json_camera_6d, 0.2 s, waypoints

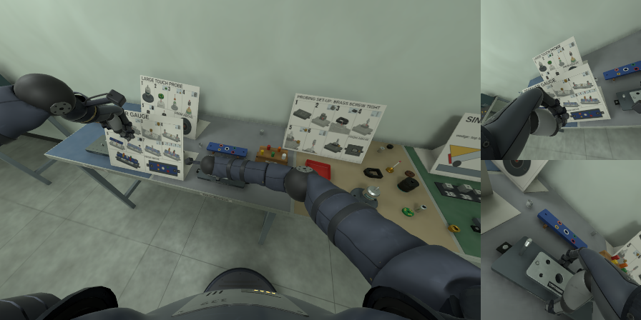R -90 63 787, 3 64 77, 24 -75 62, 77, tips 15 -1 124, 23 92 126, 7 91 125, -10 41 60, -22 39 56. L -361 -76 516, 1 64 77, 17 76 -63, 0, tips 15 -45 123, 24 -50 125, 6 -51 125, -10 -43 56, -22 -42 51. Base. Head 0 50. Camera 676, 0 -64 -77
{"right": {"position": [-0.090, 0.063, 0.787], "rotation": [-0.971, -0.164, 0.176, 0.239, -0.748, 0.619], "gripper": 0.077, "thumb": [0.015, -0.001, 0.124], "index": [0.023, 0.092, 0.126], "middle": [0.007, 0.091, 0.125], "ring": [-0.010, 0.041, 0.060], "little": [-0.022, 0.039, 0.056]}, "left": {"position": [-0.361, -0.076, 0.516], "rotation": [0.985, -0.136, 0.107, 0.173, 0.756, -0.632], "gripper": 0.000, "thumb": [0.015, -0.045, 0.123], "index": [0.024, -0.050, 0.125], "middle": [0.006, -0.051, 0.125], "ring": [-0.010, -0.043, 0.056], "little": [-0.022, -0.042, 0.051]}, "base": [0.000, 0.000, 0.000], "head": [-0.001, 0.871]}

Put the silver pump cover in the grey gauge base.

{"right": {"position": [-0.090, 0.057, 0.780], "rotation": [-0.971, -0.164, 0.176, 0.239, -0.748, 0.619], "gripper": 0.074, "thumb": [0.015, 0.002, 0.124], "index": [0.023, 0.091, 0.125], "middle": [0.006, 0.090, 0.125], "ring": [-0.010, 0.040, 0.065], "little": [-0.021, 0.039, 0.058]}, "left": {"position": [-0.361, -0.077, 0.516], "rotation": [0.985, -0.136, 0.107, 0.173, 0.756, -0.632], "gripper": 0.000, "thumb": [0.017, -0.059, 0.117], "index": [0.021, -0.042, 0.122], "middle": [0.005, -0.044, 0.121], "ring": [-0.010, -0.043, 0.056], "little": [-0.021, -0.042, 0.051]}, "base": [0.000, 0.000, 0.000], "head": [0.000, 0.871]}
